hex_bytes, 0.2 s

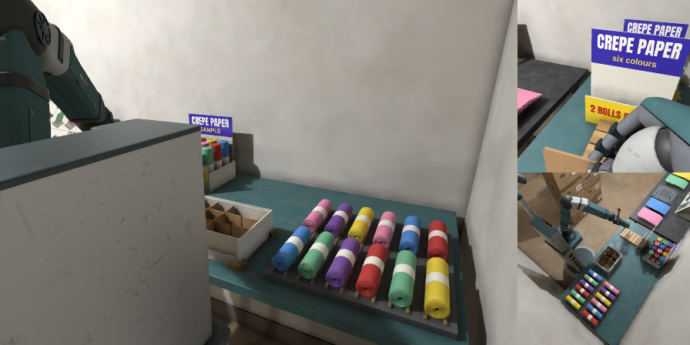R -441 292 898, -54 81 23, 49 8 87, 0, tips 15 41 124, 21 53 125, 4 53 125. Base. Camera 432, 0 32 95, 100 0 0

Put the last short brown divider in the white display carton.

8178427BF8BD718882FF0800800800800800800800800800800800800
